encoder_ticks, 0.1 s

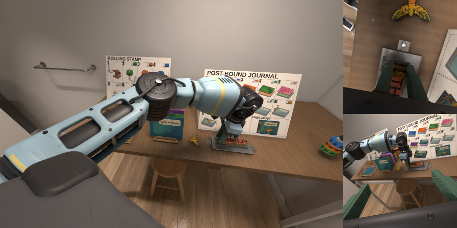R joints 31 49 63 143 -60 87 13, 295 -319 319, 62 73 -28, 71 -68 -21, 110. L joints 122 -2 -110 51 -76 87 162, 595 28 36, -7 16 -99, 93 36 -1, 23. Torso joints 406. Base. Head 30 40. Camera 187 43 463, 67 38 -64, 50 -87 0
2396,2605,2762,3675,1366,3039,2190,110,3433,2021,793,2627,1188,3038,3893,23,406,0,0,2048,2389,2501

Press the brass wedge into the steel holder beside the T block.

2396,2605,2762,3675,1366,3039,2190,110,3429,2021,791,2626,1186,3034,3893,0,406,0,0,2048,2389,2501
